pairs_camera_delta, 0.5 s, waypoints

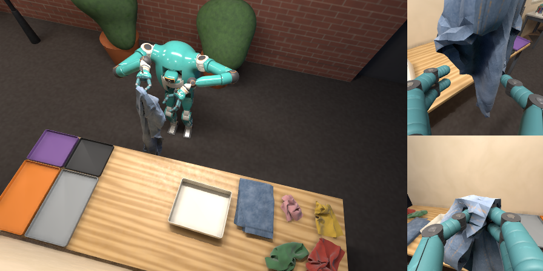R -374 -271 1367, 3 91 -40, -100 0 -6, 0, tips 0 -11 145, 12 5 148, -12 6 148. L -246 -202 1554, -72 69 8, -61 -68 40, 79, tips 0 49 146, 12 -47 147, -12 -48 147. Base. Camera 2483, 5 -48 -87

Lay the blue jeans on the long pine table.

R: position x=+0 y=-1 z=-1 rotation rx=-0.2 ry=-0.1 rz=+0.1 thumb thumb_x=+0 thumb_y=+27 thumb_z=-15 index index_x=+0 index_y=-22 index_z=-13 middle middle_x=+0 middle_y=-24 middle_z=-13 | L: position x=-28 y=-23 z=-32 rotation rx=-9.9 ry=-15.1 rz=+1.3 grip=+1 thumb thumb_x=+0 thumb_y=+0 thumb_z=+0 index index_x=+0 index_y=-1 index_z=+0 middle middle_x=+0 middle_y=+0 middle_z=+0
